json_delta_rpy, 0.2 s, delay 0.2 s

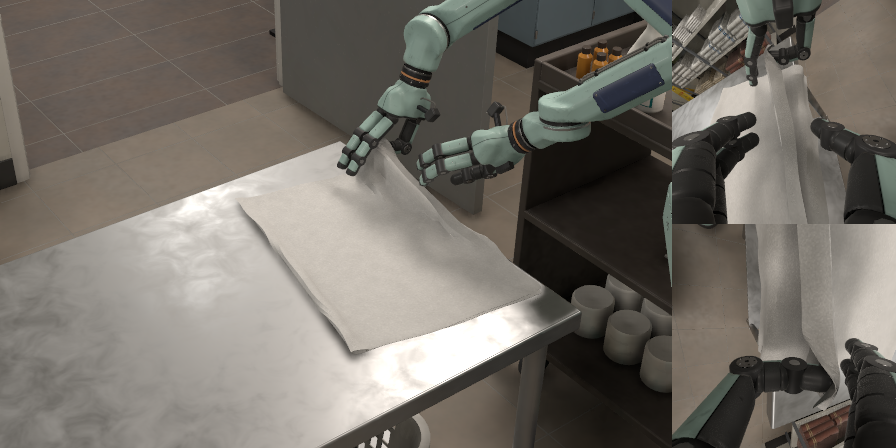R 707 -413 18, 27 27 -92, 66 65 38, 35, tips 0 33 128, 15 91 178, -15 91 178. L 581 -303 78, 73 -24 -64, -62 -62 -48, 70, tips 0 47 177, 15 -46 178, -15 -46 178. Camera 483 1478 1191, 14 -81 -57, -99 -17 0

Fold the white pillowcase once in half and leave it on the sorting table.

{"left": {"position": {"x": 7.9, "y": -7.5, "z": -7.4}}}
